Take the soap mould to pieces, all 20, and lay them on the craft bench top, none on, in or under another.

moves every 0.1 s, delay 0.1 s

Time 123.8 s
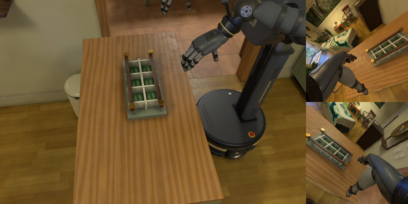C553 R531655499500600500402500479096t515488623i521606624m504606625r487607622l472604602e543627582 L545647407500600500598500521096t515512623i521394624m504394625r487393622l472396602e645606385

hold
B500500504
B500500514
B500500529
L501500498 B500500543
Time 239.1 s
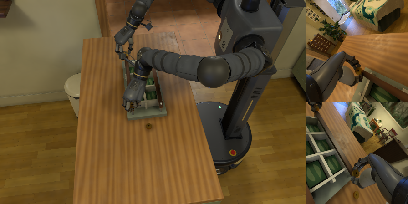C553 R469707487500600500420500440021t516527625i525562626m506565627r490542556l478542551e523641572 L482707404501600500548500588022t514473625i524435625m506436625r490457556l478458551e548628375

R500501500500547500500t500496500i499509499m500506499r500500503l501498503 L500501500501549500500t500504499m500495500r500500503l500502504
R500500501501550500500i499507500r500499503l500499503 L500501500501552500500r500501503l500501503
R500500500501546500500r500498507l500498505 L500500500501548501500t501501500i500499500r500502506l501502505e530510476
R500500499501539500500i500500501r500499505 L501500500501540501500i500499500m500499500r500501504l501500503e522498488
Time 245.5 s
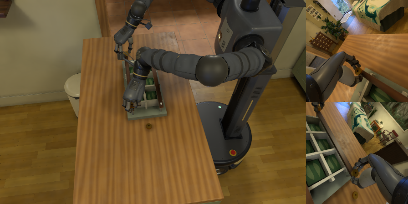C553 R469707487500600500418500443024t517526625i525564626m506566625r490543556l478542551e524641573 L481707404500600500551500586025t515474624i524435625m506434624r489457556l478459551e547628376

R500501499500546500500t499497500i499508500r500498506l501498505 L500500500500547500500i500496500m500497501r500500504l501502505
R499500499500549500500i499505500r500499505l500499504 L500500500500551500500t500502500r501503505l501501504e535517465
R499500500501548500500i500501500r500500503l500499503 L501500500501550500500r500502506l501502504e533515471
R500500500501541500500i500499500r500500505l500500502 L501500500501543500500i500499500m500499500r500500504l500501504e525501485
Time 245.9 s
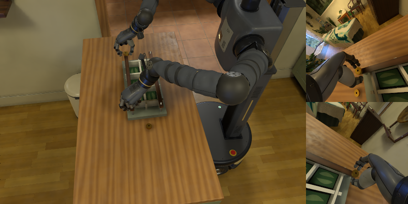C553 R469707487500600499400500500033t516523625i524572626m506570625r490541560l478540555e520637561 L482707404501600499592500540032t515477624i524430625m506430625r490458560l478460554e560632362

R501501500501536500500 L500500501501537500500r500499503e516490496
R501501501500533500500r500500504l501500502 L500499502501534500500r500500502l500499503e510493498
R500501501500531499500 L499498501501532501500
R500500500501530499500l500500502 L499499499501531501500r500501501l501500501
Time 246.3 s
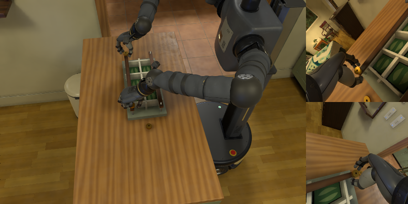C553 R469707487499600499420500560033t516522625i524571626m506571625r490540565l478540557e518636546 L482707405501600500597499475033t515477624i524429625m506429625r490459565l478461559e568630358

R500500499501529500500 L500501498500531501500r500500501
R500500499500531500500l500500501 L500501499500533500500
R500500500500534500500 L500500501500536500500
R500501501500535500500 L500499501500538500500
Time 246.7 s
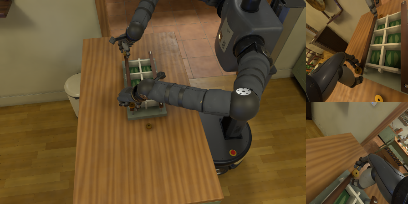C553 R469707487500600500457500590033t516522625i524571626m506571625r490541566l478540559e516639535 L482707404501600500573499432033t515477624i524429625m506429625r490460566l479461560e568640354

R500500500500540500500e497524474 L500500500500543500500
R500501500500545499500l501499501e499524470 L500501500500548500500e467501520
R500502501500540499500e504510469 L499501501501543500500e467490525
R500501501500531500500e507499472 L499498501501534501500e472488524
